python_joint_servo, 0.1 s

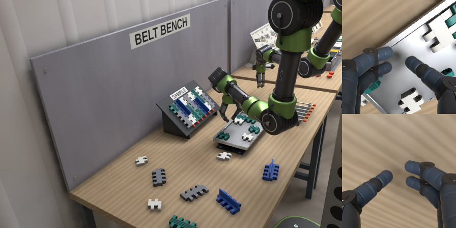R joints 18 21 74 -17 -58 -153, 626 -426 890, 0 -1 -100, -76 65 0, 16, tips 0 -17 145, 12 16 146, -12 16 146. L joints -10 -2 109 41 -109 83, 439 88 928, 12 -4 -99, -45 -89 -2, 16, tips 0 17 145, 12 -16 146, -12 -16 146. Torso joints 719. Base. Camera -418 1143 1641, 70 -56 -45, -66 -75 -8
right.servo_j([0.312, 0.368, 1.284, -0.300, -1.009, -2.676])
right.gripper.move(0.016)
right.move_thumb(0.000, -0.017, 0.145)
right.move_index(0.012, 0.016, 0.146)
right.move_middle(-0.012, 0.016, 0.146)
left.servo_j([-0.167, -0.027, 1.903, 0.720, -1.899, 1.451])
left.gripper.move(0.016)
left.move_thumb(0.000, 0.017, 0.145)
left.move_index(0.012, -0.016, 0.146)
left.move_middle(-0.012, -0.016, 0.146)
torso.move(0.719)
base.move(0.000, 0.000, 0.000)

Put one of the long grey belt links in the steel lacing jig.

right.move_thumb(0.000, -0.018, 0.145)
left.servo_j([-0.040, -0.149, 2.025, 0.557, -1.948, 0.910])
